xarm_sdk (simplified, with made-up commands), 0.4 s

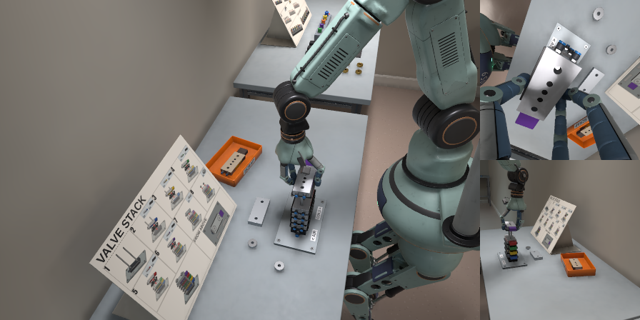R 314 155 175, -8 -1 -100, 100 0 -8, 33, tips 0 -58 146, 5 5 146, -5 5 146. Base. Camera 208 827 887, 27 -68 -68, -95 -31 -6
arm.set_servo_cartesian([313.5, 155.1, 174.8, -175.2, 0.8, 89.8])
arm.set_gripper_position(195)
arm.move_thumb(0.0, -58.4, 146.2)
arm.move_index(5.5, 4.9, 146.0)
arm.move_middle(-5.3, 4.7, 145.9)
base.move(0.0, 0.0, 0.0)

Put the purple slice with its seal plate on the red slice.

arm.set_servo_cartesian([313.4, 155.1, 166.2, -175.2, 0.7, 89.8])
arm.set_gripper_position(190)
arm.move_thumb(0.0, -25.8, 141.3)
arm.move_index(-17.5, -15.0, 124.0)
arm.move_middle(15.8, -16.1, 125.9)
